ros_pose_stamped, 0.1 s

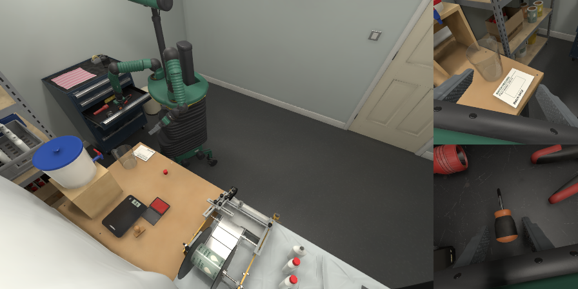R 438 -518 19, 16 -37 -92, -92 -39 0, 57. L 336 390 374, 76 -31 -57, -57 -74 -36, 110. Base. Camera 529 1473 1326, -37 -56 -74, -83 55 -1
right_pose: {position: {x: 0.4382, y: -0.5176, z: 0.0194}, orientation: {x: 0.816, y: -0.540, z: 0.171, w: 0.114}}
right_gripper: {position: 0.0570}
left_pose: {position: {x: 0.3357, y: 0.3900, z: 0.3735}, orientation: {x: -0.810, y: 0.361, z: -0.462, w: 0.017}}
left_gripper: {position: 0.1100}
base: {forward: 0.0000, left: 0.0000, turn_left: 0.000}

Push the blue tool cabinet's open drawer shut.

right_pose: {position: {x: 0.4380, y: -0.5185, z: 0.0196}, orientation: {x: 0.816, y: -0.540, z: 0.172, w: 0.114}}
right_gripper: {position: 0.0608}
left_pose: {position: {x: 0.3357, y: 0.3900, z: 0.3734}, orientation: {x: -0.810, y: 0.361, z: -0.461, w: 0.017}}
base: {forward: 0.0000, left: -0.0001, turn_left: 0.000}
